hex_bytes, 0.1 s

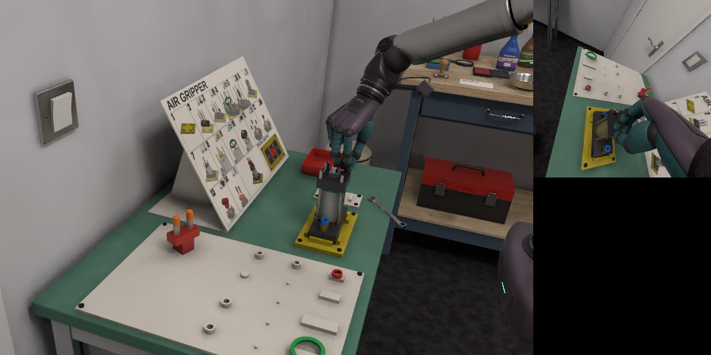R 194 436 933, 0 100 1, -76 1 -65, 0, tips 15 38 124, 24 53 126, 6 53 125, -10 43 56, -22 42 51. Base. Camera 588, 3 46 89, 100 -6 0

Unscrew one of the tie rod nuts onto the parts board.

8007F680A7FE7F5544FFF800800800800800800800800800800800800800800800800800800
